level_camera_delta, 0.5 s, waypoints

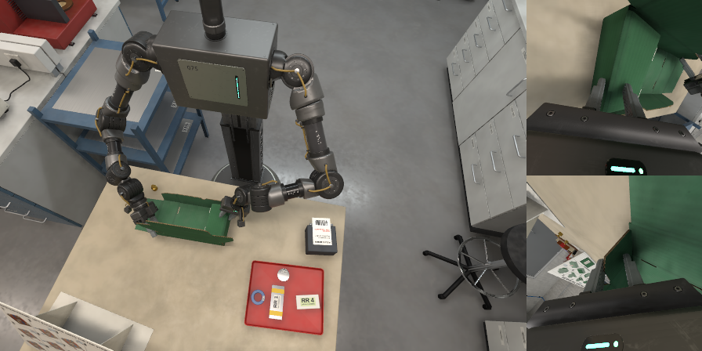R -453 1122 296, 42 59 -69, 15 70 70, 32. L -156 1090 356, -48 87 -11, -88 -46 13, 32. Base. Camera 2036, 0 89 45, 100 0 0

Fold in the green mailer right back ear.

R500502499500500500499 L499510500499500489497 B500500500
